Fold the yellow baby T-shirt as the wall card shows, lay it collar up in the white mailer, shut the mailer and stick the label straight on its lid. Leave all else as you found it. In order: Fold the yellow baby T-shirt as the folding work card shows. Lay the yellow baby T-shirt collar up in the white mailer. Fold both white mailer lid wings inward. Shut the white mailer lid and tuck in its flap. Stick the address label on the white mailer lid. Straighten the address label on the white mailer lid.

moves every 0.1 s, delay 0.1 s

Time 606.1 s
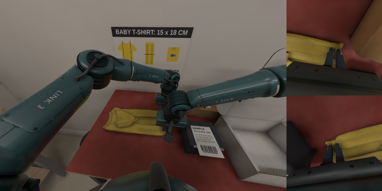C537 R530604322499598520401496514009e598517296 L532601340496599486599502486009e470525317 E507538

L497503500
R498502500500500500500 L497503500
hold
R498502500 L498503501
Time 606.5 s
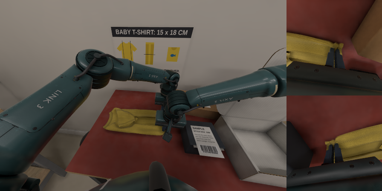C537 R530604322499598520401496514005e597517296 L531601340496599486599502486005e470525317 E507538

hold
hold
hold
R496498501498500500500 L495497500500500499500
R492493501 L491491500
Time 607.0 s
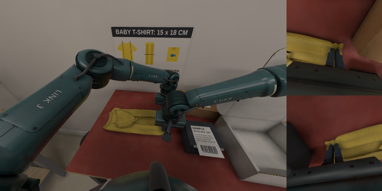C537 R529603322499598520401496514005e597517297 L531601340496599486599502486005e470525317 E507538

R490489501499500500500 L490488501500500499500
R490487501e491491501 L490487500499500498500
R489487502 L488487501
R487486502500499499500 L486486502500500498500
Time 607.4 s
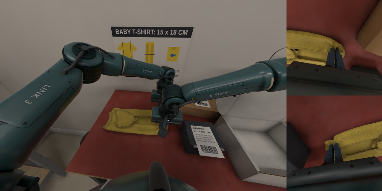C537 R525598322499598518401496514004e593515297 L526596340498599485599500486004e464521318 E507538

R486485500 L486486501500500498500
R485485500500500499500 L486485501499500498500
R485484501 L485485502499500498500
R485484501500500499500 L484484503500500497500
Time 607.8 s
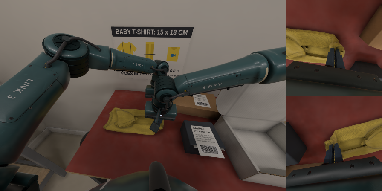C537 R519592323500598518401498513004e588511298 L520589341501599485599496486004e456516318 E507538

R484484501 L484484503500500497500
R482484502499500499500 L482484502499500497500
R482484503 L482483502499500497500
R482484504500500499500 L482484503499500497500
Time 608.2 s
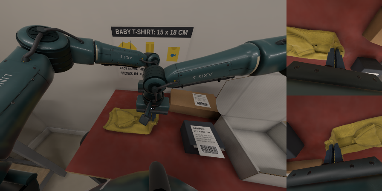C538 R511585323501598517401499513004e582508299 L512582342506599484599492486004e446512317 E507538

R482485503 L481485502499500497500
R480486502500500499500 L480486501499500497500
R480487502e478492500 L480487502500500497500
R482489502500500499500 L483488503500500498500
